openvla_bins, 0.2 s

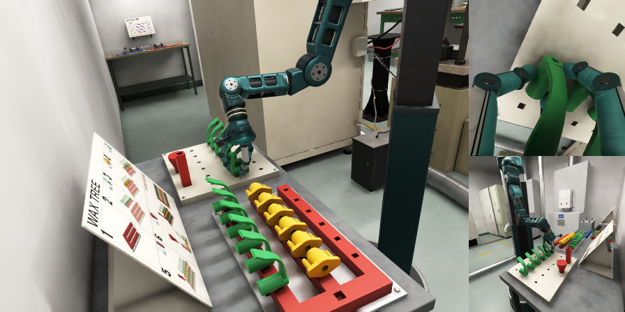R 16 35 983, 1 89 46, -36 -42 83, 36, tips 0 -24 154, 24 14 155, -24 14 155. Base. Camera 1369, -13 -89 -44

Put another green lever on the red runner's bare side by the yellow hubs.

128 128 128 128 128 128 36 128 129 128 128 128 128 128 128 128 128 128 128
